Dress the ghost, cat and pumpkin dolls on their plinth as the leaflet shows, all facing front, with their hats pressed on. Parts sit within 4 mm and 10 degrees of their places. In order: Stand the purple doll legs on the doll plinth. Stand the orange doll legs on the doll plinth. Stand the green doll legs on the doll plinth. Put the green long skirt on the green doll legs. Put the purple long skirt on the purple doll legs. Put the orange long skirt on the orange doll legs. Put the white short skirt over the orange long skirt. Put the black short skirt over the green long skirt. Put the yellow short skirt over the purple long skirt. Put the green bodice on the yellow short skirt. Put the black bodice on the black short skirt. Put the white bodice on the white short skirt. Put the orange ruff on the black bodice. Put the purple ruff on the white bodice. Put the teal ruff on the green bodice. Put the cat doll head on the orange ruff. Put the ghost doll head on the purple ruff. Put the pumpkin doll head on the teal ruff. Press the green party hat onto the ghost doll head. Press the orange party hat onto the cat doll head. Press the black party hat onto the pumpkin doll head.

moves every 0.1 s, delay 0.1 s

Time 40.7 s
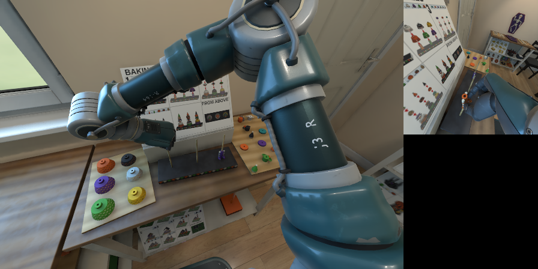C544 R469583329492593537598500522006t515531624i516561625m507544569r490541561l479540555e522509308 E486543

Rm500500502l500499502
Rt500497500i500503500m500500502
Rr500501501l500501501
hold
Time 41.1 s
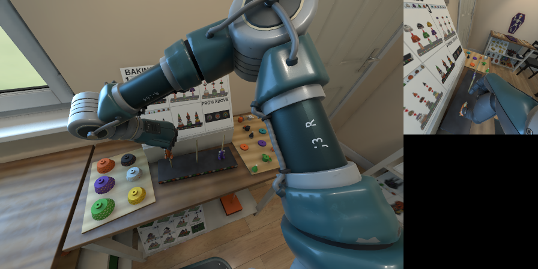C544 R469583329492593537598500522021t515522625i515572626m507544573r490539565l479539559e522509308 E486543

hold
hold
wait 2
R499502499500498500500
R499504499500496500500
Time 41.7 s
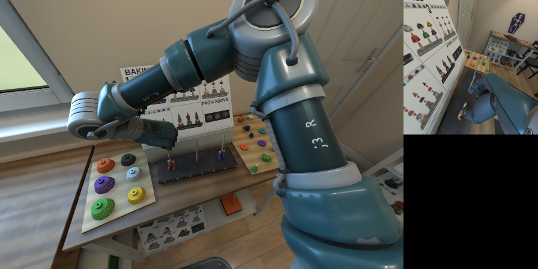C544 R469583329492593537598500522022t515521624i515572626m506544574r490540566l479539559e522509308 E486543

R500507499500492500500
R500510499500488500500
R500513500500486500500
R500514500500485500500
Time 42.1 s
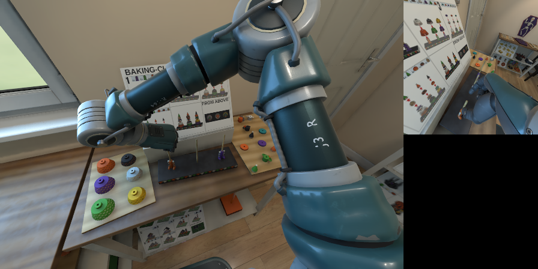C544 R469587329487593535594500535022t515521624i515572626m506544574r490540566l479539559e524510309 E486543

R501513500500484499500
R501513499500484499500i500499500
R500513499500485500500
R500514500500485500500
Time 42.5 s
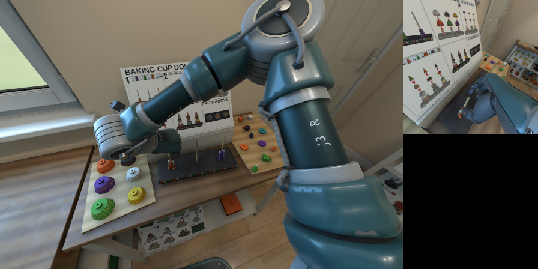C544 R469593330480593531583500556022t515521624i515572626m506544574r490540566l479539559e528511311 E486543

R500514500500485500500
R500514500500484500500t500501500i500499500
R500515500500485500500e513511508
R500517500500487500500
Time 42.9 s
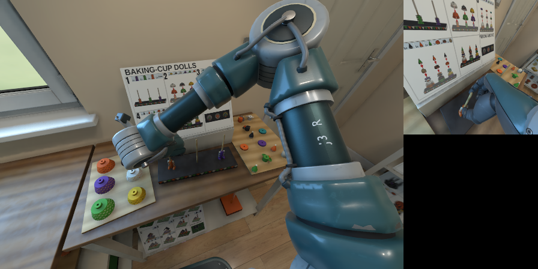C544 R469599330473593525568500573021t515522624i515571626m506544574r490540566l479539559e532514313 E486543

R500520499500490500500
R499521499500493500500i500499500
R500519499t500501500
R500517499500499500500
